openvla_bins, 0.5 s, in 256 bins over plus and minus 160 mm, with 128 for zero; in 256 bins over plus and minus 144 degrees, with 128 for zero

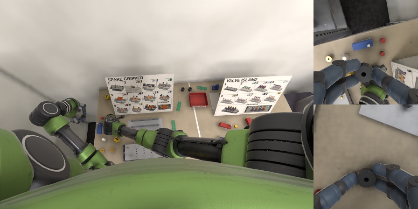R -281 149 966, 0 39 92, 49 80 -34, 20, tips 0 -20 146, 12 17 147, -12 17 147. L -402 62 749, 0 40 92, 26 -89 39, 14, tips 0 15 145, 12 -15 147, -12 -15 146. Base. Head -4 67. Camera 965, 0 -39 -92

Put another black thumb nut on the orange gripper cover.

128 128 128 128 128 128 2 128 140 122 128 119 123 128 119 124 128 128 128 128 128 128 0 128 128 128 128 128 128 128 128 128 128 128 128 128 128
